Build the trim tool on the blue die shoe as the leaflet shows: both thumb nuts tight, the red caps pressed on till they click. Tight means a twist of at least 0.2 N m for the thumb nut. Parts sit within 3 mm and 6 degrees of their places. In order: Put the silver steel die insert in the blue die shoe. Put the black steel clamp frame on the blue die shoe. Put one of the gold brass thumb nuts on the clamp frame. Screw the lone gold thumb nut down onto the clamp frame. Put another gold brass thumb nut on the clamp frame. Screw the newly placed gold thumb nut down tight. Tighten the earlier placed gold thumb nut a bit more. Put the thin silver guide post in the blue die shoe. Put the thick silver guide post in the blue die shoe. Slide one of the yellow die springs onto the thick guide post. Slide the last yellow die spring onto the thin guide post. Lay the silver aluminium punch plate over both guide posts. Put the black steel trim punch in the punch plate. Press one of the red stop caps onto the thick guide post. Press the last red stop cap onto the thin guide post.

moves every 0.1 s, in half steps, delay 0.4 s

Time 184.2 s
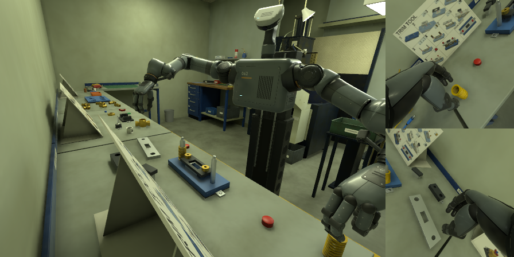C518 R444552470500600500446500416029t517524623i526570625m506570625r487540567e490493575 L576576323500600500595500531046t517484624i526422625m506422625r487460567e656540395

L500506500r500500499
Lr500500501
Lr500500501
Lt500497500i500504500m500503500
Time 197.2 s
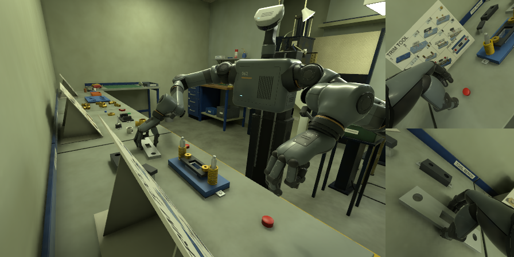C518 R449592457500600500410500456047t516514623i526578625m506578625r487540561e481526556 L554566343500600500595500531040t517482624i526425625m506425625r487460567e653538393

R506470495499474501500t502522496i499489498r500501499
R512472492499456501500t502523496r500501499e499464517
R516478491500442500500t503528495i499486498m500487497r500501499e499460517
R517486486500430500500t503532493i499484497m500485496e500464514
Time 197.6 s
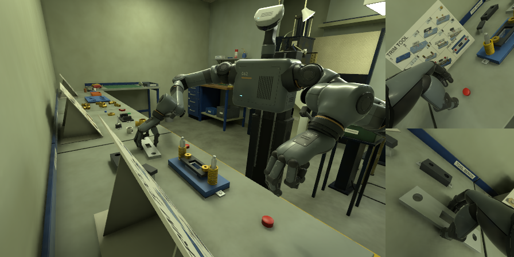C518 R449591457500600501410501455048t516513624i526578625m506578625r487541558e481526557 L554566343500600500595500531040t517482624i526425625m506425625r487460567e653538393

R519494485500424500500t503534492i499483497m500484495e496466501
R519498485499422501500t503533492
R519498485499420501500
R519496485500422500500t503532493i499484497m500484496
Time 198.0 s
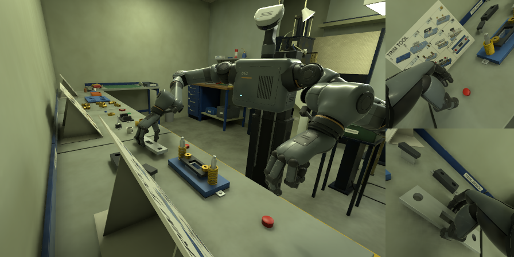C518 R451587455500600501428500430048t516513623i526578625m506578625r486542557e481519560 L554565343500600500595500531040t517482624i526425625m506425625r487460567e653538393

R516496485500424500500
R519498485500424500500t503530493i499485497m500486496
R522498482500422500500t503528494i499486497
R522498482500424500500t503527495i499487498m500487497
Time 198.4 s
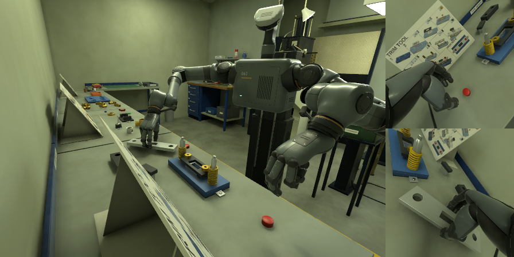C518 R455587452500600501479501402048t516513623i526578625m506578625r486543556e480513559 L554566343500600500595500531040t517482624i526425625m506425625r487460567e653538393

R522500485499428499500t503526495
R517504489501442499500
R512506492501458499500
R506506495500476500500
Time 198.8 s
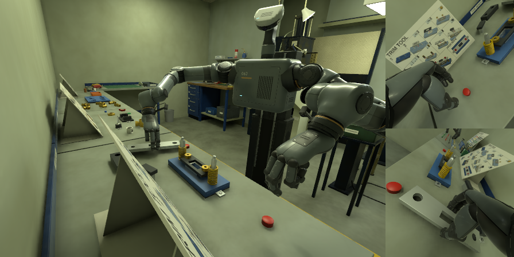C518 R459588449499600501535501407048t516513624i526578625m506578625r486543556e477514550 L554566343500600500595500531040t517482624i526425625m506425625r487460567e653538393

R504506499500490500500
hold
Rt502527495i499486498
hold
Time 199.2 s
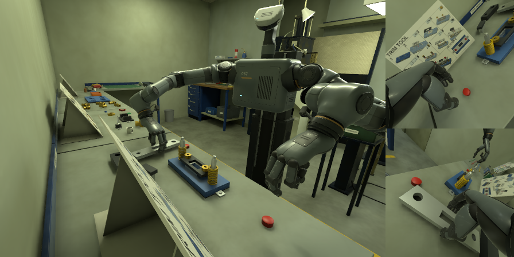C518 R462589446500600500572500431048t516513624i526578625m506578625r486543556e476520539 L554566343500600500595500531040t517482624i526425625m506425625r487460567e653538393

hold
R500498500
R500500500
R501504501
R501506501
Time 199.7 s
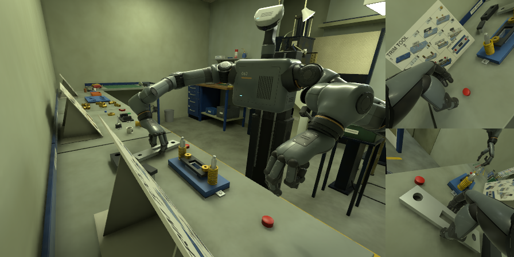C518 R462590446500600500575500434048t516513624i526578625m506578625r486543556e476521538 L554566343500600500595500531040t517482624i526425625m506425625r487460567e653538393

R501506501
R501504499
R500496500
R500496500
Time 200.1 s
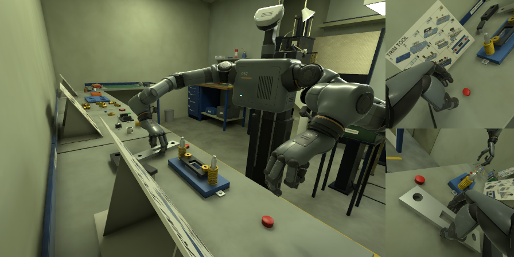C518 R462591446500600500575500434048t516513624i526578625m506578625r486543556e477521537 L554566343500600500595500531040t517482624i526425625m506425625r487460567e653538393

hold
hold
hold
hold
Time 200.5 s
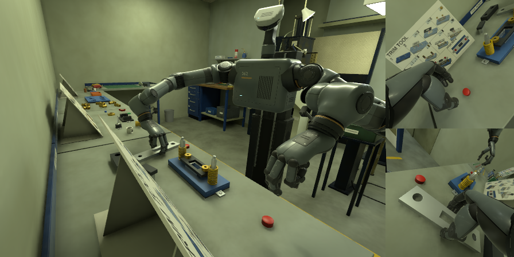C518 R462592446500600500575500434048t516513624i526578625m506578625r486543556e477522537 L554566343500600500595500531040t517482624i526425625m506425625r487460567e653538393

R501500501t502519497i499491499m500491498
Rt501506500i500497500m500497500
Rt500499500i500501500m500501500
Rt500499500i500501500m500501500
R500500500t500499500i500502500m500502500
Rt500498500i500502500m500502500
Rt500495500i501506500m500506500r500499502
Rt501495500r500499505
Rt501498500r500498506
Rr500498506
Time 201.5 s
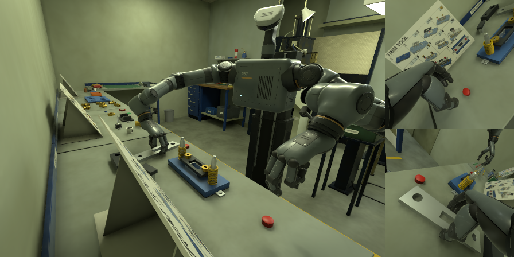C518 R462592446500600500575500434053t516510624i527580625m506580625r486543556e477522537 L554566343500600500595500531040t517482624i526425625m506425625r487460567e653538393

Rt500501500r500499505
hold
Rr500500502
hold
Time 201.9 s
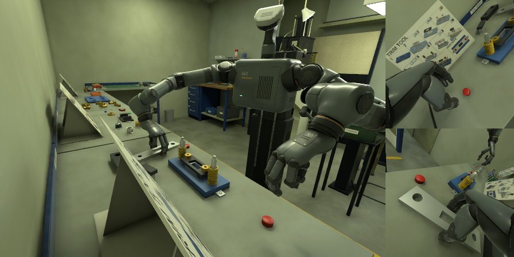C518 R462592446500600500575500434063t516506624i527585625m506585625r487541562e477522537 L554566343500600500595500531040t517482624i526425625m506425625r487460567e653538393

R501498501r500500501
hold
hold
R500498500 L499498501
R499490501500502500500 L491496508500502500500
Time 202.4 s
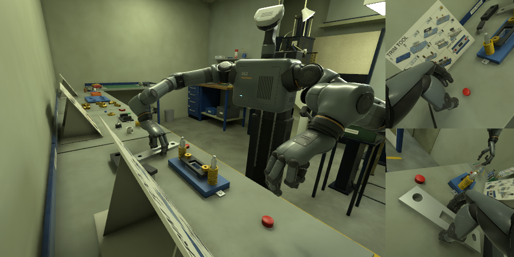C518 R462592446500600500575500434062t517507624i527585625m506586625r487540566e477522537 L554566343500600500595500531040t517482624i526425625m506425625r487460567e653538393

R494480505500506500500 L480494519500506500500t500502500i500498500m500497500
R485464519500520500500 L458488537500512500500t500508500i501492500m500492500
R472448534500536500500 L439484555500516500500t500513500i501487500m500487500
R456436552500554500500 L421480571500520500500t500512500m500489500
R445430568499570499500 L412480582500522500500
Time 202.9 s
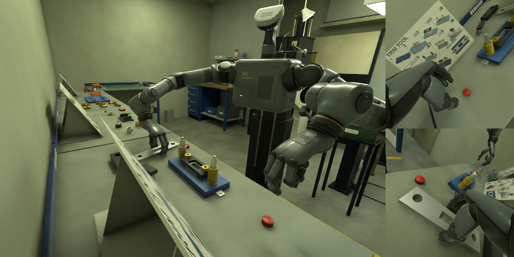C518 R462591446500600500575500433062t517507624i527585625m506586625r487540567e477521538 L553565344500600500595500531040t517482624i526425625m506425625r487460567e653538393

R441428575499578499500e529424596 L412482591500524500500e464504490
R441428575500582500500 L415488594500524500500e434510491
R441428575500582500500 L416494592500524500500
R443430573499580499500 L416502592501526501500
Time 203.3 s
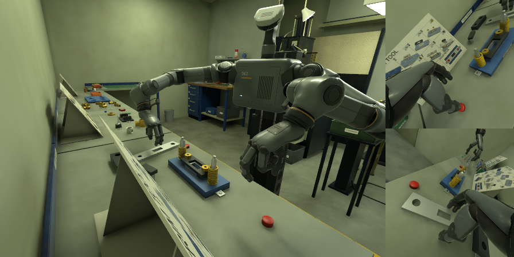C518 R456580453500600500555501416062t517507624i527586625m506586625r487540567e477514550 L541562355500600500598500520063t516493624i527413625m506413625r487460567e645539390

R446436568499574499500 L416512592501528501500
R454448557499562499500 L417520589501530501500
R468462539500544500500 L414526586501534501500
R479476522500528500500 L411528584501534501500
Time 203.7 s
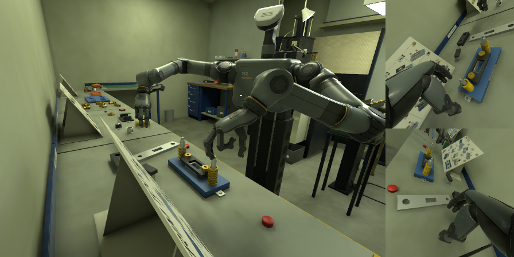C518 R443565470499600501497500400062t516507624i527586625m506586625r487540567e485498569 L522559375501600499600499502068t516496624i527412625m506411625r487460567e629541387

R488490511500514500500 L408526581500534500500
L404524579499534501500
L405522580500534503500
L410520585501532501500
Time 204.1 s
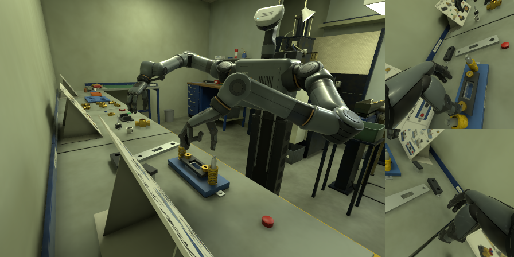C518 R434554481500600500455500411062t516507624i527586625m506586625r487540567e493489577 L506562393500600500598500482068t516496624i527412625m506411625r487460567e612543389

L418520591501528501500
L426522594500524503500
L441522586500518503500
L452518572500514503500
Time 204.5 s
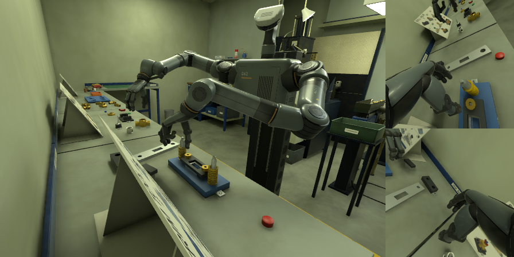C518 R432552483499600500447500415062t516507624i527586625m506586625r487540567e494488578 L483569413501600500589499454068t516496624i527412625m506411625r487460567e590541396

L469514549501510501500
L482510528501506501500
L494504511
hold
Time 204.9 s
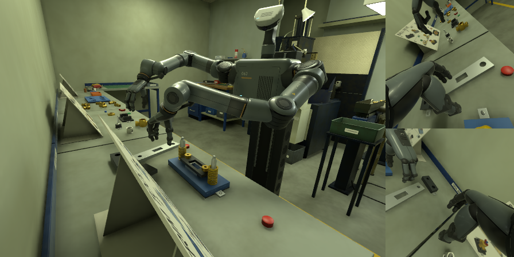C518 R432552483499600500447500415062t516507624i527586625m506586625r487540567e494488578 L467573434501600500578499438068t516496624i527412625m506411625r487460567e572537408

hold
L500500500
hold
hold
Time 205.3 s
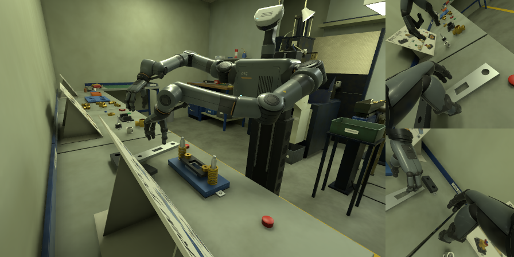C518 R432552483499600500447500415062t516507624i527586625m506586625r487540567e494488578 L462576441500600500575500434068t516496624i527412625m506411625r487460567e567536414

hold
L500506503
L500514508
L498524516
L497534520500502500500
L495542518
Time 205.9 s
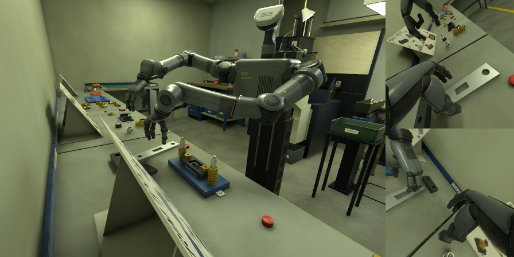C518 R432552483499600500447500415062t516507624i527586625m506586625r487540567e494488578 L462576441500600500575500434068t516496624i527412625m506411625r487460567e567536414

L497544514
L498538507
L500532503t500497500i500501500m500502500
L501522501t501495500
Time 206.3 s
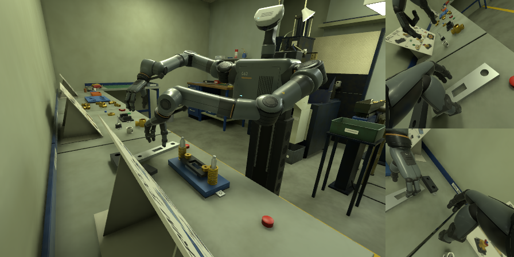C518 R432552483499600500447500415062t516507624i527586625m506586625r487540567e494488578 L462581444500600500575500433068t516496624i527412625m506411625r487460567e567538416

L501514501t501484500i500506500m500508499r500500498
Lt500499500i500499500m500501500r500500501
Li500500499r500500501
Lt500507500r500500501
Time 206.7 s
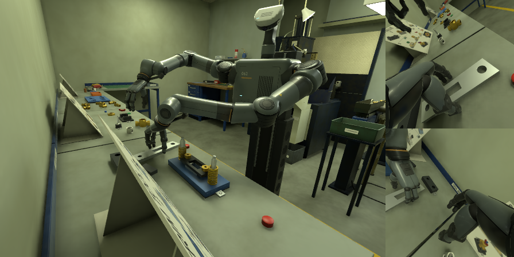C518 R432552483499600500447500415062t516507624i527586625m506586625r487540567e494488578 L461589446500600500574500433068t516496624i527412625m506411625r487460567e566540419

Lt500497500i500505500m500505500
Lt500491500i499510500
Lt500490500i499506500
Lt500496500i500501500m500501500
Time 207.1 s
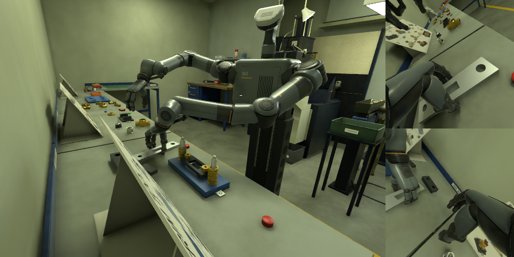C518 R432552483499600500447500415062t516507624i527586625m506586625r487540567e494488578 L461591446500600500574500433059t517490624i527413625m506416624r487460567e566541420

Lt501494500i500503500m500503500r500500499
Lt502479496i499511499m500511498r500500497
Lt503466491i499519497m500518496
Lt503463489i498520496m500519495r500500497
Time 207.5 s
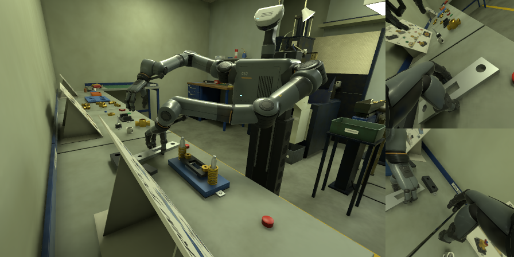C518 R432552483499600500447500415062t516507624i527586625m506586625r487540567e494488578 L461591447500600500574500433051t517487624i527419625m506418624r487460567e566541420

Lt503462488i498522496m500521494r500500497
Li498522496r500500497
Lr500500497
Lt503464489i498521496m500520495r500500497
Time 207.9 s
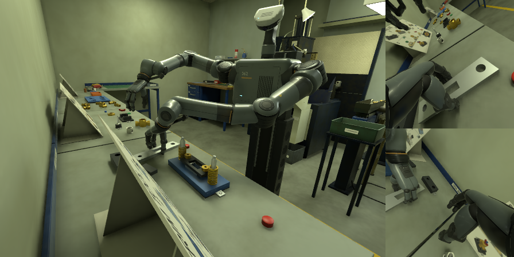C518 R432552483499600500447500415062t516507624i527586625m506586625r487540567e494488578 L461591446500600500574500433048t517484624i527420625m506420624r487460564e566541420

Lt503467491i498519497m500518496
L500498497t503471493i499517498m500516497r500499498
L500492497t503473494i499516498m500515497r500499498
L504478493500496500500t502475495i499515498m500514497
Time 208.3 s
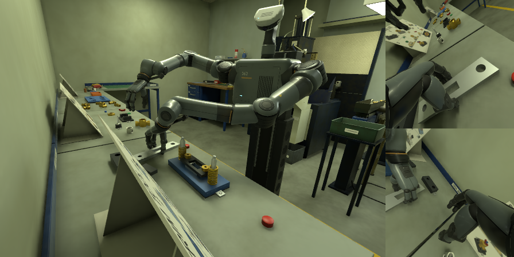C518 R432552483499600500447500415062t516507624i527586625m506586625r487540567e494488578 L461591446500600500575500433048t516484624i527420624m506420624r487460560e566541420

L512458486500488500500t502476495r500499499
L523444475500478500500t502476495i499514498m500513497
L534432463500470500500r500499499e541502448
L541426453500462500500t503472494i499515498m500514497r500499499
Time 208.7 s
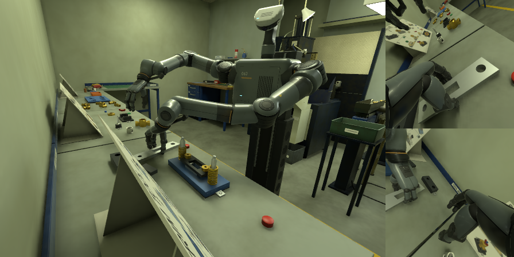C518 R432552483500600500447500415062t516507624i527586625m506586625r487540567e494488578 L462590446500600500575500434048t516484624i527420625m506420625r487459558e566541419

L544424448500454500500t503469492i499517497m500516495
L548426444500452500500t503468492
L551428441499452499500
L554436438499450499500m500516496
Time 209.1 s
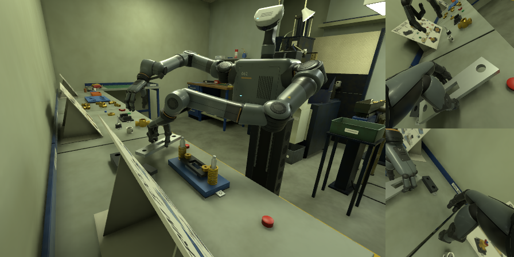C518 R432552483500600500447500415062t516507624i527586625m506586625r487540567e494488578 L467578439500600500586500449048t516485624i527420625m506420625r487458557e573542411

L559450437500448500500
L566466436500446500500
L571482433499446499500t504470492m500515496
L571494433499446499500
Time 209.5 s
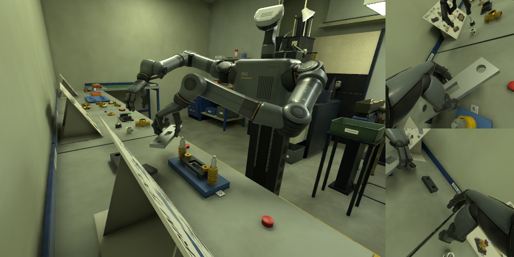C518 R432552483500600500447500415062t516507624i527586625m506586625r487540567e494488578 L477563427500600500598500482048t516485624i527421625m506420624r486457556e584542401

L569500436499448499500
L558504445500454497500
L544504459500464497500t503471493i499516497
L528504474499476499500
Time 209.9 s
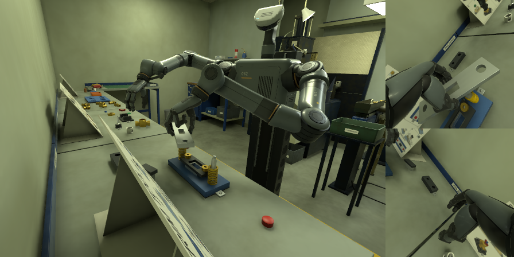C518 R432552483500600500447500415062t516507624i527586625m506586625r487540567e494488578 L492557412499600500597501523048t516485624i527421625m506420625r486457556e595545396

L513504488500488500500
L504504496500496500500
hold
L500498500499500499500
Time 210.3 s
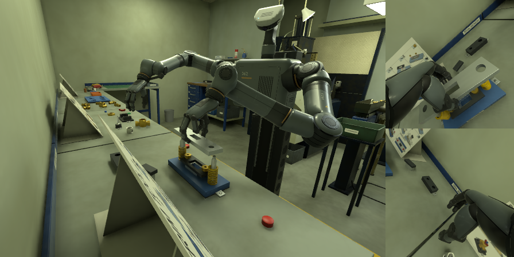C518 R432552483500600500447500415062t516507624i527586625m506586625r487540567e494488578 L503558401500600500586500552048t517485623i527421625m506421625r486457556e604549395

hold
hold
hold
hold
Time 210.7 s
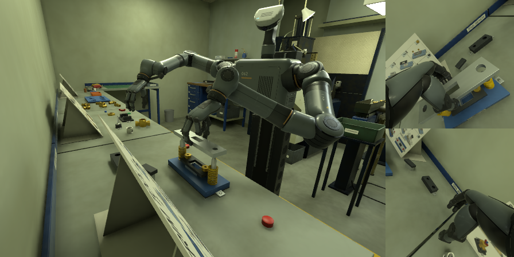C518 R432552483500600500447500415062t516507624i527586625m506586625r487540567e494488578 L504559400500600500584500555048t517485623i527421625m506421624r486457556e606549395

hold
L501496501
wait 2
L501500501
L500502500t502472494i499515498m500514496
L500504500
L500506500
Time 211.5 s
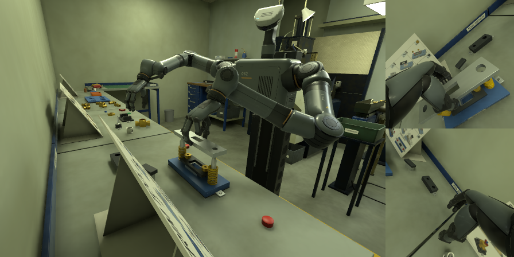C518 R432552483499600500447500415062t516507624i527586625m506586625r487540567e494488578 L504559400500600500584500554048t517485623i527421625m506421624r486457556e606549395

L500510500
L500510500
L500512500
L500512500t503471494
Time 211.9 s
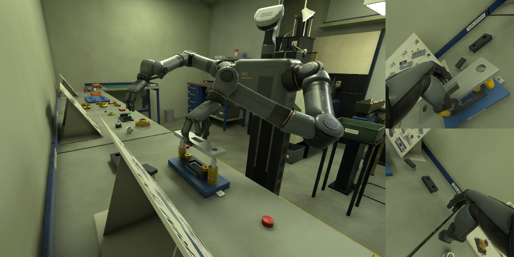C518 R432552483499600500447500415062t516507624i527586625m506586625r487540567e494488578 L504560400500600500584500554048t516485623i527421625m506420624r486457556e606550395

L501508501
L501504501
hold
hold
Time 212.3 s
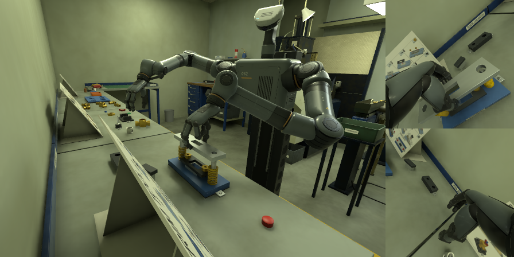C518 R432552483499600500447500415062t516507624i527586625m506586625r487540567e494488578 L504563400500600500584500554048t516485623i526421625m506421624r486457556e607551395

Lt504470493
hold
hold
L500500500
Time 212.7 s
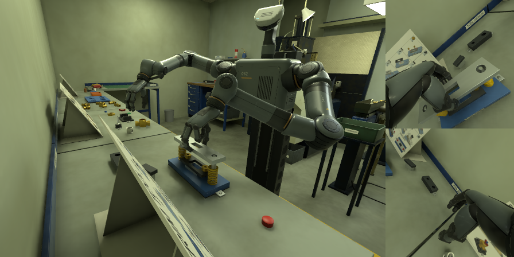C518 R432552483499600500447500415062t516507624i527586625m506586625r487540567e494488578 L504565400500600500584500554048t516485624i526421625m506421624r486457556e607551396

L500506500t503469492i499516497m500515496
L501512501
L501516501
L501518501
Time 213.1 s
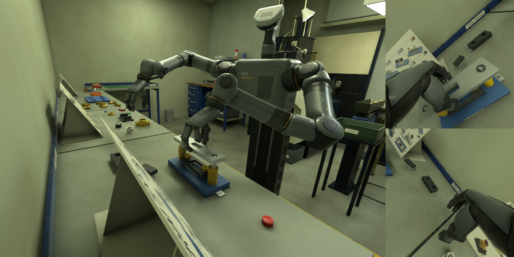C518 R432552483499600500447500415062t516507624i527586625m506586625r487540567e494488578 L504565400500600500584500554048t517485624i527421625m506421624r486457556e607551396

L500518500
L500512500
L501508501t502477496i499512499m500511498
L501504501t501492499i500504499m500504499
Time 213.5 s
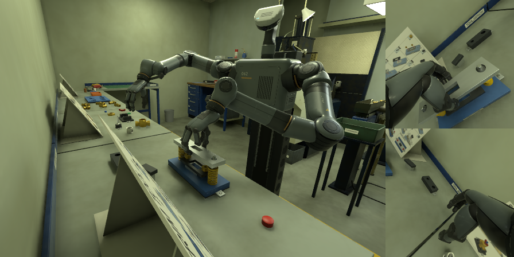C518 R432552483499600500447500415062t516507624i527586625m506586625r487540567e494488578 L504568400500600500584500554048t517485624i527421625m506421624r486457556e608552396

Lt500501500i500499500m500499500
Lt500501500i500499500m500499500
Lt500502500i500499500m500499500
Lt500502500i500498500m500498500
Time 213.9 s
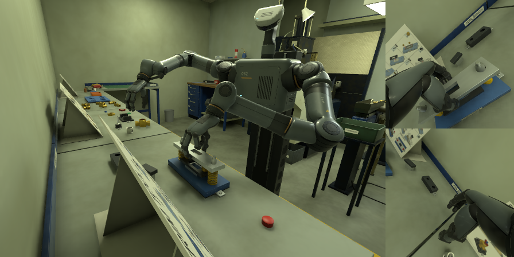C518 R432552483499600500447500415062t516507624i527586625m506586625r487540567e494488578 L504571400500600500584500555048t517485624i527420625m506420625r486457556e609553397

Lt500506500i501495500m500494500r500501502
Lt500506500i501494500m500493500r500501505
Lt500504500i500497500m500496500r500503506
Lt500501500m500501500r500502506
Li500501500m500502500r500501505
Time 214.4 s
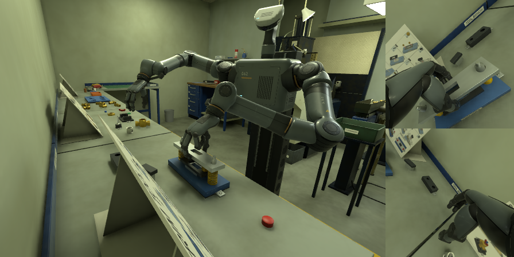C518 R432552483499600500447500415062t516507624i527586625m506586625r487540567e494488578 L504571400500600500584500554055t517488624i527417625m506417625r486457556e609553397

Lr500500504
hold
L500498500
hold
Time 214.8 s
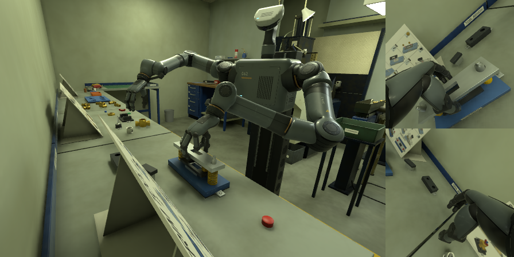C518 R432552483499600500447500415062t516507624i527586625m506586625r487540567e494488578 L504572400500600500584500554064t517493624i527413625m506413625r487460563e609554397

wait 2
R505502487 L503492497
R512504472t500503500i500498500m500497500 L507484490
R520510448501502499500t500505500i500496500m500495500 L521476475500502500500
R528514427500504500500m500494500 L535474456500506500500e539482480
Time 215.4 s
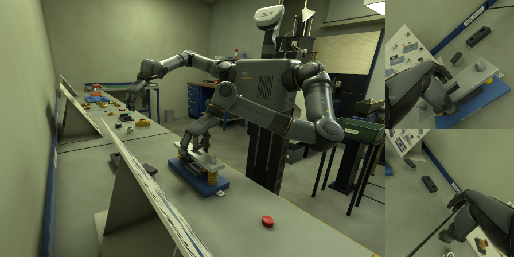C518 R432552483499600500447500415062t516507624i527586625m506586625r487540567e494488578 L504571400500600500584500554063t517493624i527414625m506414625r487460566e609553397

R535518406500504500500t500504500i500496500m500494500 L554478432500508500500e563480476
R542520392500504500500t500504500i500495500 L571484417500510500500
R545522387500504500500t500504500e456548426 L579490409500512500500
R545522387499504501500t501500500i500499500m500499499 L584496405501512499500
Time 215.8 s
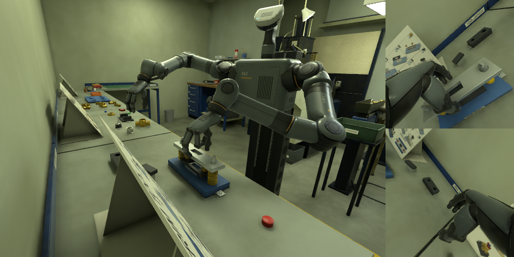C518 R434552479500600500447500415060t517508624i527585625m506584625r487540567e491491575 L505569399500600500584500554063t517493624i527414625m506414625r487460566e611552396

R543522388499506501500t501508499i500496499m500496498r500500499 L586500408501512499500
R543522388500506500500t500501500i500499500m500500499r500501500 L586502408500512500500
R545522387500504500500t500505500i500496500m500498500r500500499 L586502408500512500500
R545522387499504501500t499498500i500501500m500502501r500500501 L585502409500512500500
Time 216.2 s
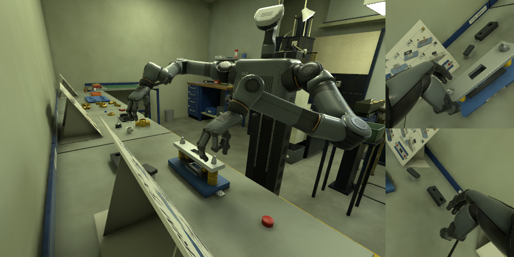C518 R443557455500600501444501417047t517514624i526578625m506577625r487540567e481502562 L520565381500600499588501547063t517493624i527414625m506414625r487460566e627548391

R542522387499504501500e501528390 L576502418500512500500
R540524391500504500500t500498500e510524394 L564502431501510499500
R537520402499504501500e517522404 L545500452501506499500
R531518419499504501500e520514419 L528500468
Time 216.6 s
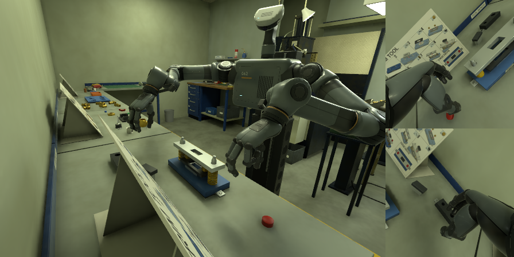C518 R452562430500600501441501420042t517518624i526576625m506576624r487541566e476512540 L538565360500600500592500539063t517493624i527414625m506414625r487460566e645543392

R520512445 L513500485
R511506468499502499500
R505504487 L500498503
hold
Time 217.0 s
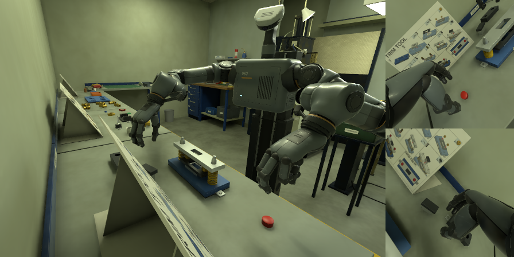C518 R461567407500600501438501422044t517516623i526577625m506577625r487540567e477518517 L552566345500600500595500532063t517493624i527414625m506414625r487460566e653539393

hold
L500500500500502500500
hold
hold
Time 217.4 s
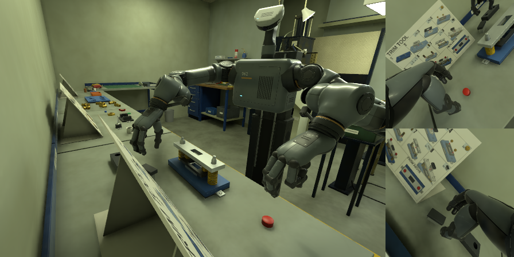C518 R464569398501600501437501423044t517516623i526577625m506577625r487540567e480519508 L554566343500600500595500532063t517493624i527414625m506414625r487460566e653538393

hold
R499506496
R499512490
R502524482
